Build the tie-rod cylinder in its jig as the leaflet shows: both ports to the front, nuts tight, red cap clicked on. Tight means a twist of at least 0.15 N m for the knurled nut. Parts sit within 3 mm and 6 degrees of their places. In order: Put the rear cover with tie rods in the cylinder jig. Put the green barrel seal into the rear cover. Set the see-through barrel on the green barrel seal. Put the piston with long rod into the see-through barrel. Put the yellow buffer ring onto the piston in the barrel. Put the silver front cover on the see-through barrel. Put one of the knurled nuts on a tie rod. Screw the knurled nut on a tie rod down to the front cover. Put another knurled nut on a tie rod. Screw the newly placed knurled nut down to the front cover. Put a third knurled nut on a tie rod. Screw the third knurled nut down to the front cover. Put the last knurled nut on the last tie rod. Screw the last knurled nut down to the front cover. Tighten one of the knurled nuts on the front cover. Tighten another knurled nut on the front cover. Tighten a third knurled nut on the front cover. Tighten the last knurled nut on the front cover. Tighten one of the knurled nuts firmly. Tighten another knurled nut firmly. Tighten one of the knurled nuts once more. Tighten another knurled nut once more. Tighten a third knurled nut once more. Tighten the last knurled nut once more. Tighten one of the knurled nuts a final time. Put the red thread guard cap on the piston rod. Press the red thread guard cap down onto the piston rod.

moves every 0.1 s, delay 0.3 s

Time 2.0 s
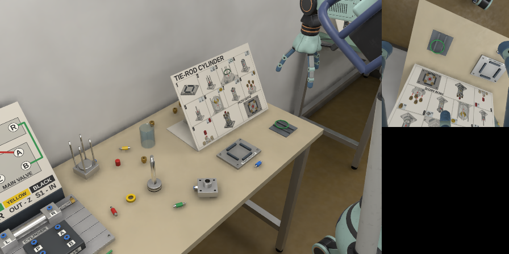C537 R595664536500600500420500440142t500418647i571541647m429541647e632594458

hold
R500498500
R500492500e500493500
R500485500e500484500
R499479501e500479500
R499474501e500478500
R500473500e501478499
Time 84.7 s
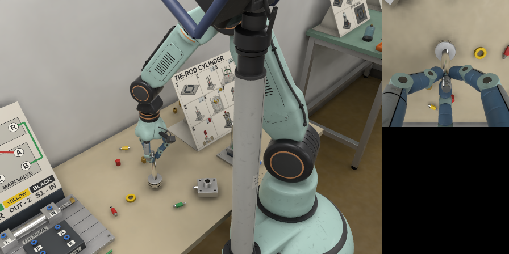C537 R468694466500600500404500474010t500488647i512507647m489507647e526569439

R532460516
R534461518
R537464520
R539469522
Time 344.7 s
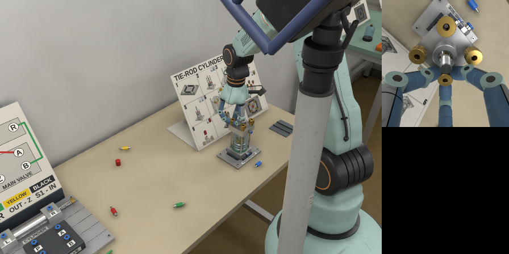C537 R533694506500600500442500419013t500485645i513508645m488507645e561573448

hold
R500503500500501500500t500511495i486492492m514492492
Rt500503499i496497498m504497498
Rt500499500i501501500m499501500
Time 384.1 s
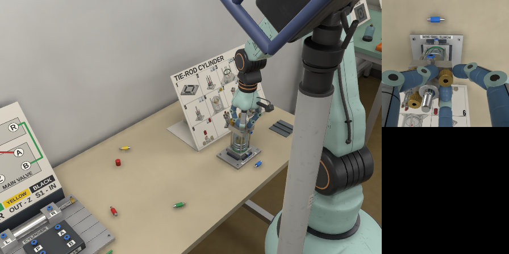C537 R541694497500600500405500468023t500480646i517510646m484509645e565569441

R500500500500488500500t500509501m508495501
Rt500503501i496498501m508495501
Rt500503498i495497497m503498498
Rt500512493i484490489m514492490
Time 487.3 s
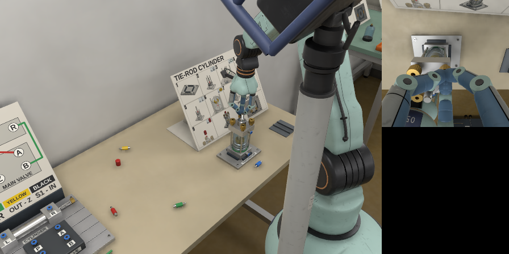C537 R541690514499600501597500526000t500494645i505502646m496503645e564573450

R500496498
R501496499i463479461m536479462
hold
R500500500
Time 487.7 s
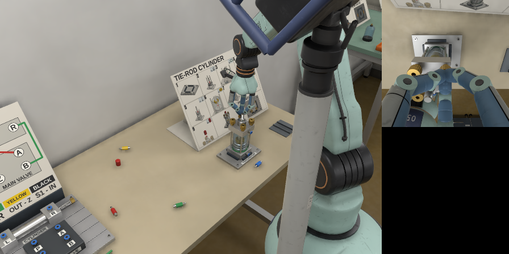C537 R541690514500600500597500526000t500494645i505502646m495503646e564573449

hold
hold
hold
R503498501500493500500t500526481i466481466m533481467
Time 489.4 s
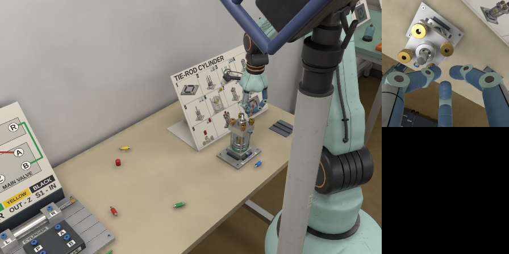C537 R549686511500600500560500580014t500485646i513507646m487508646e568570444

R500504492499483500500t500503499i495497498m505497498
R499505493500484500500t500499500i499500500m501500500
R499504495500490500500t500503499i496498498m504498498
Rt500505498i495497497m505497497
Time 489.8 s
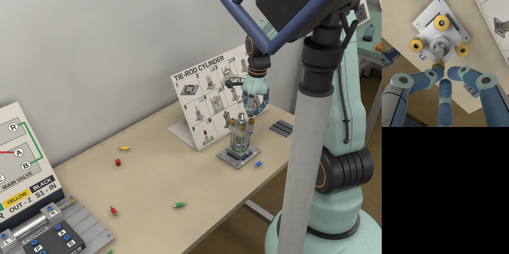C537 R550687507500600500536500593007t500489646i510506647m490506647e569569443

hold
hold
R500503499t500497501i503502501m497502501
R500506499t500501500i499499500m501499500
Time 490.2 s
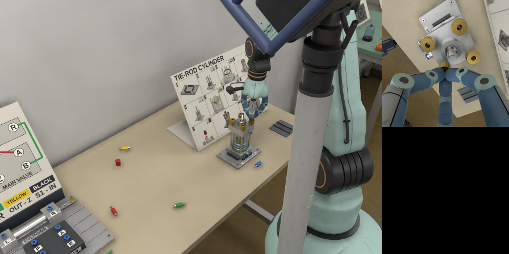C537 R549688506500600500525500597000t500492645i507504645m493504645e568569443

R500507499t500503499i496497498m504497498
R500508500t500504498
R500509500t500498501i502501501m498501501
R500512500i502501502m498501502
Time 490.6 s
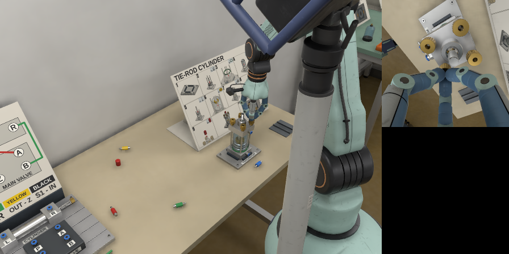C537 R549690505500600500525500597000t500492646i507504645m493504645e568569443

R500514500t500500501i499500500m500500501
R500516500500501499500t500504499i496498499m504498499
R500516500499507499500
R499516500499514500500
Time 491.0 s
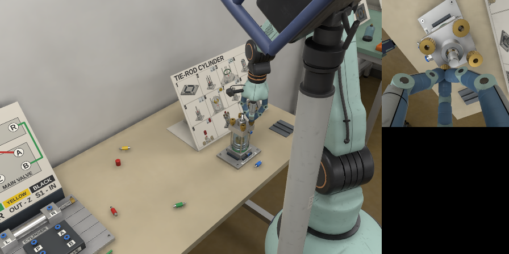C537 R549690505499600501525500597000t500491646i507503644m493503644e568569444

R499516500499519500500
R499516500499521500500
R499516501499521500500
R499516501499521500500
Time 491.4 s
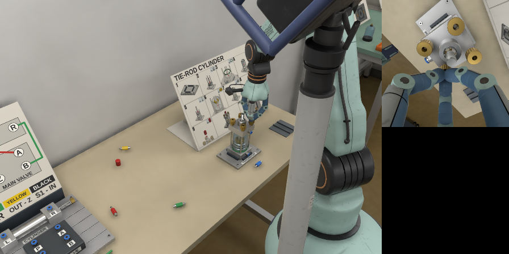C537 R549690505500600501542500591000t500492645i507503644m494504644e568569444

R499516501500517499500
R499516501500513499500
hold
R499516502499503500500
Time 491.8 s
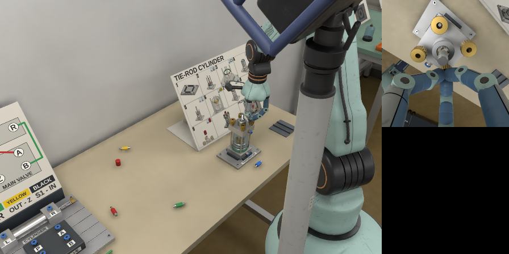C537 R549690505500600501565500576000t500492645i508502644m495505644e568569444

hold
hold
R499510502
R499504502
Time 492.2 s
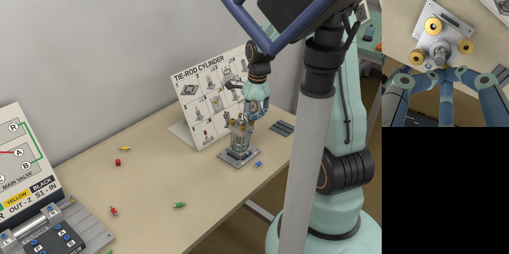C537 R549690505500600501569500572000t500492645i508502644m495505644e568569444

R499499502
R500495501t500503498
R500495500t500503498m503498498
Rt500498501i502502502m498501502
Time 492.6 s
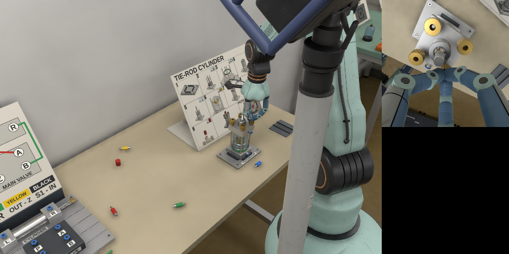C537 R549690505500600500570500572000t500491646i507502645m494504645e568569443

hold
Ri501502501m498501501
hold
hold
R501497496500493500500
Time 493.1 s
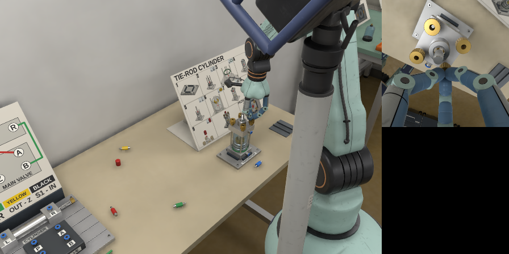C537 R549689505500600500570500572003t500490647i508504647m492505647e568569443

R502495493500486500500
R501495492500483500500
R500497491500483500500
R499497491500483500500
R498498492500483500500
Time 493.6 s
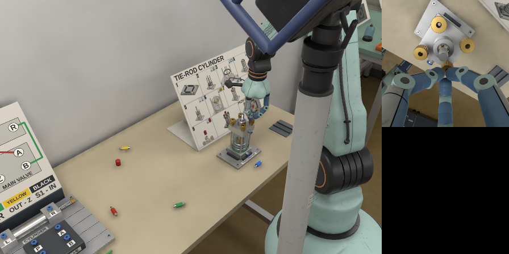C537 R550687503500600500560500580004t500490647i508505647m492505646e569568440

R497499492499482500500
R496499493499483500500
R494500494500483500500
R493501495500483500500
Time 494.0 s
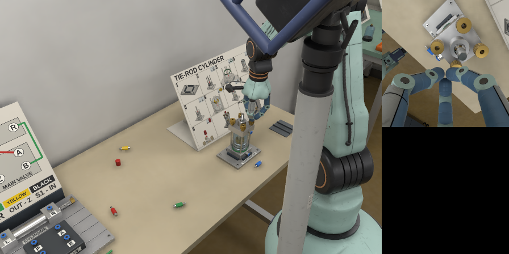C537 R549686500500600500537500593004t500490647i508505647m492505646e569566437

R492501496500483500500
R492501497500483500500
R492502499500483500500
R492504500500483500500
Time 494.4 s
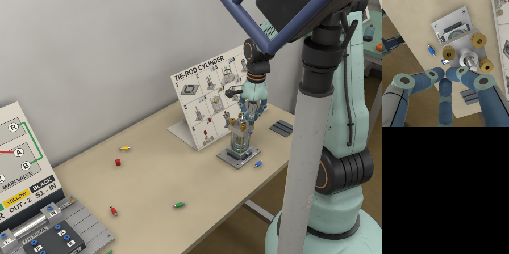C537 R546686497500600500511500599004t500490647i508505647m492505646e569566436

R492505501500483500500
R493505501500484500500
R495504501500490500500
hold
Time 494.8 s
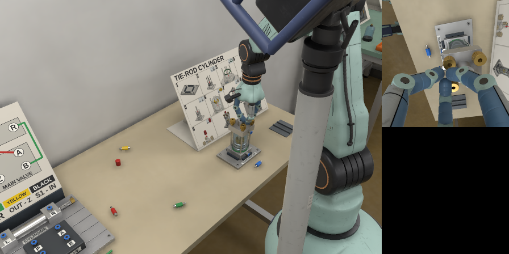C537 R543687497500600500486500599004t500490647i508505647m492505646e567567437

R500500500
hold
hold
R500503500
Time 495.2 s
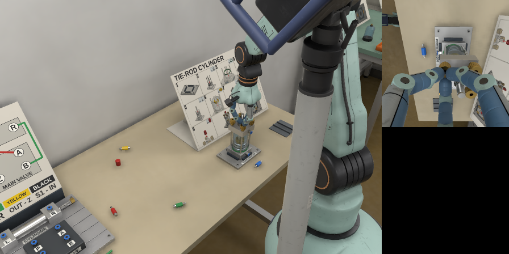C537 R541688497500600500474500596004t500490647i508505647m492505646e566567438

R500505499
R500507499
R500508500
R501509500
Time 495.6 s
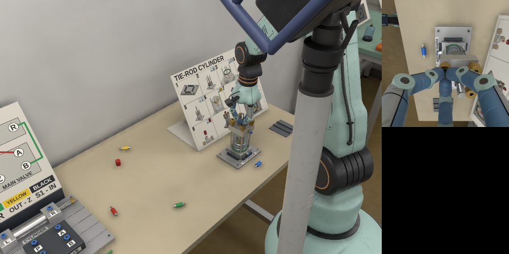C537 R541689497500600500474500596004t500490647i508505647m492505646e566568438

R501512499m500501501
R501514499i501502501
R501516499499501500500i501502502
R501517499499507500500m500502502
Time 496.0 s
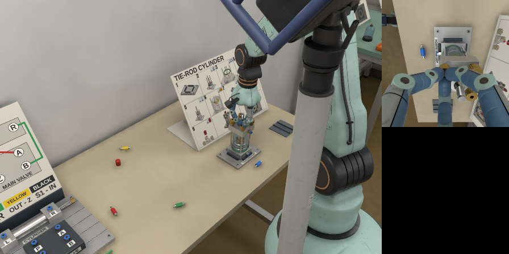C537 R541690497500600501474499596003t500490647i508504645m491504645e566568439

R501516499498514499500t500503499i499501500m501500500
R500517499498519499500t500506498i494498498m505498498
R500517499499521500500
R499516500499521500500
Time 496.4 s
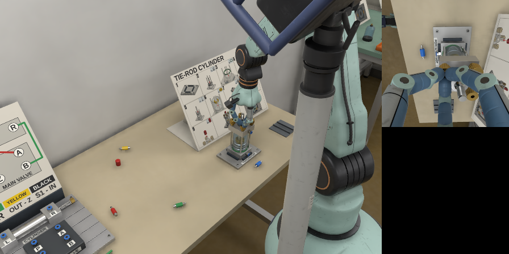C537 R541690497499600501481498598003t500490646i509503645m492505645e566568439

R499516501499521499500
R499516501499518499500
R499516501500513500500
R499516501500507500500
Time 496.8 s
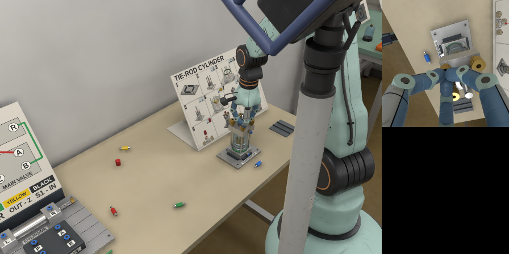C537 R541690497500600500514500599001t500492646i509503644m495505644e566568439

hold
hold
R499510501
R499505501
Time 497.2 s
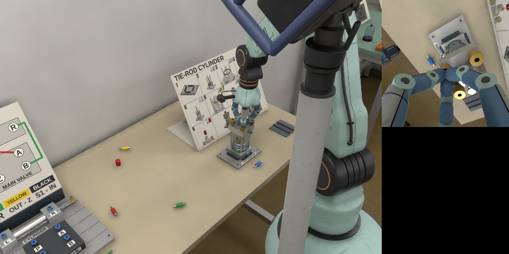C537 R541690497499600501525499597001t500492646i509503644m495505644e566568439

R499499501
R499495501
R500495501t500503498i496499498
Rt500498501i501502502m497501502
